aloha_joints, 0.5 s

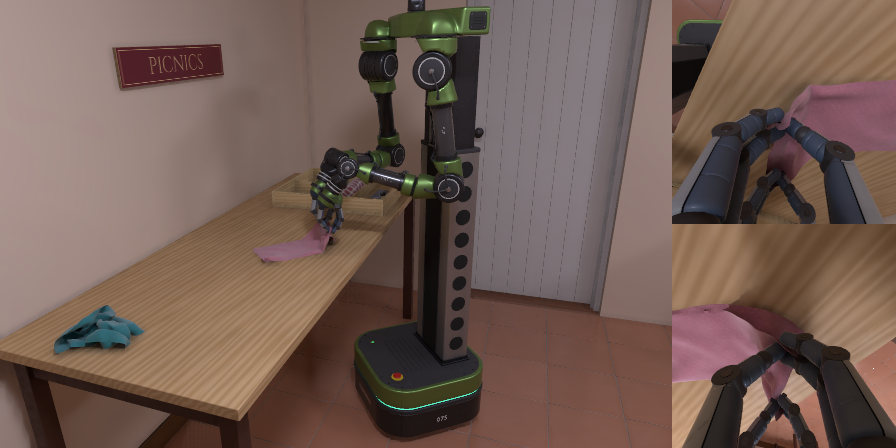R joints -30 -18 122 -13 -65 -150, 375 -59 83, -1 11 -99, -100 -8 0, 0, tips 0 -7 145, 12 4 147, -12 1 146. L joints -31 -16 120 -14 -66 -150, 384 49 85, -1 -11 -99, 100 -7 0, 0, tips 0 8 146, 12 -8 147, -12 -5 148. Torso joints 708. Base. Camera 878 1699 726, -28 -90 -34, -95 31 -3
[-0.545, -0.276, 2.100, -0.239, -1.161, -2.611, 0.00, 0.000, 0.008, 0.146, 0.012, -0.008, 0.147, -0.012, -0.005, 0.148, -0.530, -0.313, 2.122, -0.229, -1.142, -2.625, 0.00, 0.000, -0.007, 0.145, 0.012, 0.004, 0.147, -0.012, 0.001, 0.146, 0.708, 0.000, 0.000, 0.000]

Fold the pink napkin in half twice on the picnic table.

[-0.470, -0.146, 2.110, -0.169, -1.314, -2.716, 0.00, 0.000, 0.000, 0.143, 0.012, -0.005, 0.145, -0.012, 0.004, 0.145, -0.457, -0.168, 2.119, -0.160, -1.299, -2.729, 0.00, 0.000, -0.003, 0.143, 0.012, 0.001, 0.145, -0.012, -0.002, 0.145, 0.708, 0.000, 0.000, 0.000]
